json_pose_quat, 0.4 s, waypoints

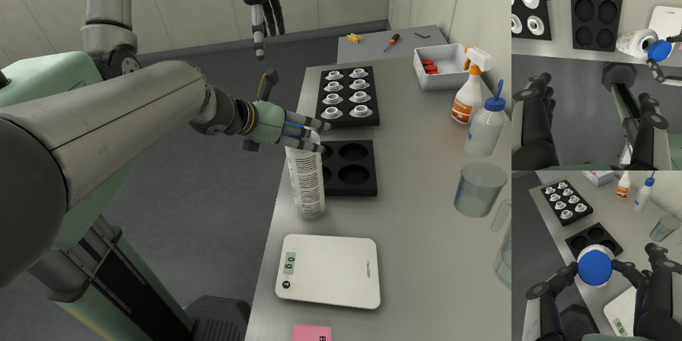R 472 215 289, 39 67 -63, 87 -49 1, 45, tips 0 -35 144, 23 77 145, 0 28 146, -23 78 145. L 408 385 425, 0 0 -100, 0 -100 0, 126, tips 0 76 145, 23 -74 147, 0 -74 147, -23 -74 147. Camera 590 -323 654, -30 71 -64, 95 22 -20
{"right": {"position": [0.472, 0.215, 0.289], "rotation": [0.212, -0.779, -0.457, -0.373], "gripper": 0.045, "thumb": [0.000, -0.035, 0.144], "index": [0.023, 0.077, 0.145], "middle": [0.000, 0.028, 0.146], "ring": [-0.023, 0.078, 0.145]}, "left": {"position": [0.408, 0.385, 0.425], "rotation": [0.001, 1.000, 0.000, -0.001], "gripper": 0.126, "thumb": [0.000, 0.076, 0.145], "index": [0.023, -0.074, 0.147], "middle": [0.000, -0.074, 0.147], "ring": [-0.023, -0.074, 0.147]}}

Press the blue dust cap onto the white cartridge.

{"right": {"position": [0.479, 0.230, 0.278], "rotation": [0.243, -0.751, -0.444, -0.424], "gripper": 0.030, "thumb": [0.000, -0.001, 0.132], "middle": [0.000, -0.020, 0.120]}}
